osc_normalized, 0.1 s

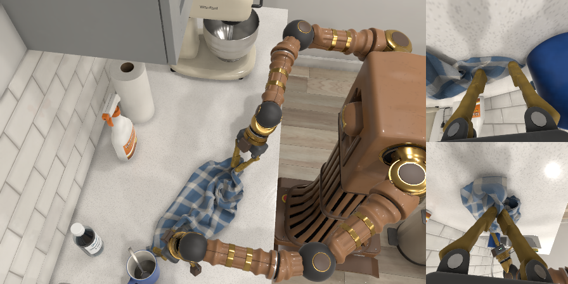R 483 181 80, 32 35 -88, -73 68 0, 3. L 666 431 20, 49 -23 -84, 42 91 0, 44. Camera 487 723 1118, 7 -51 -86, -99 -14 0

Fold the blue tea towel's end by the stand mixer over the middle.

[0.000, 0.000, 0.000, 0.000, 0.000, 0.000, 0.88, -0.003, 0.002, -0.002, -0.003, 0.004, 0.001, 0.24]
